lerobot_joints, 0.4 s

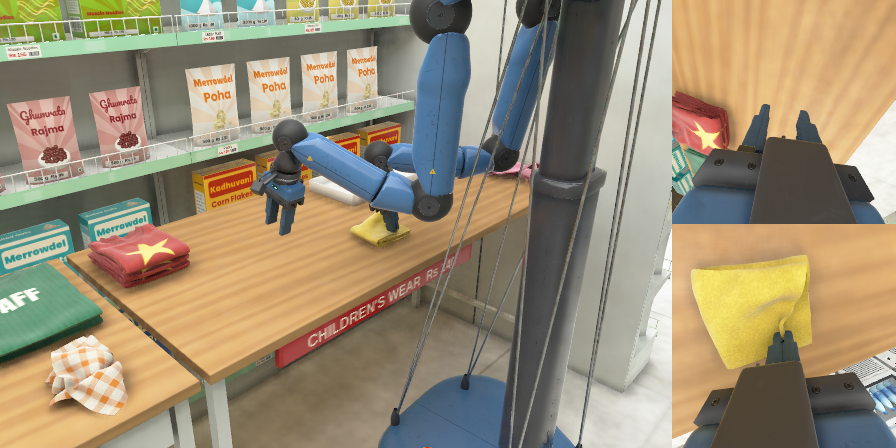R joints -48 4 94 -10 -110 51, 328 9 834, -3 -27 -96, -8 -96 27, 3. L joints 32 -6 125 9 -106 -122, 389 371 943, 26 -1 -97, -96 5 -26, 40. Torso joints 737. Base. Camera -518 1152 1454, 62 -67 -40, -74 -68 -1
{"right_j1.pos": -48.2, "right_j2.pos": 3.9, "right_j3.pos": 94.1, "right_j4.pos": -9.8, "right_j5.pos": -110.5, "right_j6.pos": 50.6, "right_grip.pos": 3, "left_j1.pos": 32.3, "left_j2.pos": -5.8, "left_j3.pos": 124.8, "left_j4.pos": 9.1, "left_j5.pos": -106.4, "left_j6.pos": -121.7, "left_grip.pos": 43, "t1.pos": 737.2, "forward.pos": 0.0, "left.pos": 0.0, "turn_left.pos": 0.0}

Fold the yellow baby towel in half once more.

{"right_j1.pos": -44.2, "right_j2.pos": -1.6, "right_j3.pos": 103.3, "right_j4.pos": -3.9, "right_j5.pos": -106.3, "right_j6.pos": 48.0, "right_grip.pos": 3, "left_j1.pos": 32.3, "left_j2.pos": -5.8, "left_j3.pos": 124.8, "left_j4.pos": 9.0, "left_j5.pos": -106.4, "left_j6.pos": -121.7, "left_grip.pos": 43, "t1.pos": 737.3, "forward.pos": 0.0, "left.pos": -0.1, "turn_left.pos": 0.0}
